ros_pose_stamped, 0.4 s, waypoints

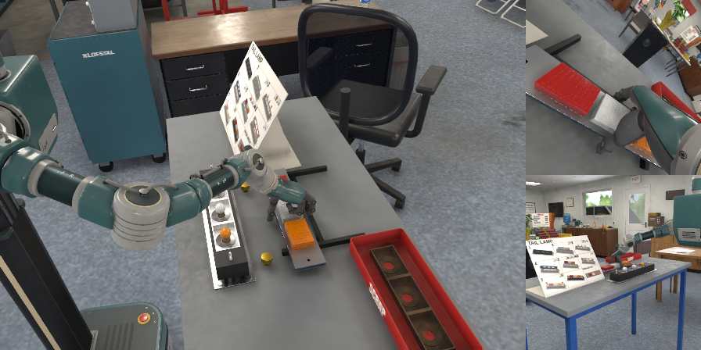R 671 -51 22, 0 -1 -100, 99 11 0, 92, tips 15 -7 125, 24 100 126, 7 100 125, -10 41 66, -21 39 59. Base. Camera 548 -892 828, 5 78 -62, 99 -11 -5
pose: {position: {x: 0.6713, y: -0.0507, z: 0.0223}, orientation: {x: 0.668, y: 0.744, z: -0.001, w: 0.003}}
gripper: {position: 0.0919}
thumb: {thumb_x: 0.0150, thumb_y: -0.0065, thumb_z: 0.1246}
index: {index_x: 0.0238, index_y: 0.1003, index_z: 0.1256}
middle: {middle_x: 0.0065, middle_y: 0.1004, middle_z: 0.1253}
ring: {ring_x: -0.0099, ring_y: 0.0407, ring_z: 0.0658}
little: {little_x: -0.0211, little_y: 0.0394, little_z: 0.0592}
base: {forward: 0.0000, left: 0.0000, turn_left: 0.000}

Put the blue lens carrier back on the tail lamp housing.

pose: {position: {x: 0.6710, y: -0.0504, z: 0.0219}, orientation: {x: 0.668, y: 0.744, z: -0.001, w: 0.003}}
gripper: {position: 0.0582}
thumb: {thumb_x: 0.0152, thumb_y: 0.0064, thumb_z: 0.1248}
index: {index_x: 0.0237, index_y: 0.0870, index_z: 0.1258}
middle: {middle_x: 0.0065, middle_y: 0.0853, middle_z: 0.1253}
ring: {ring_x: -0.0099, ring_y: 0.0407, ring_z: 0.0654}
little: {little_x: -0.0208, little_y: 0.0394, little_z: 0.0592}
base: {forward: 0.0001, left: 0.0000, turn_left: 0.000}
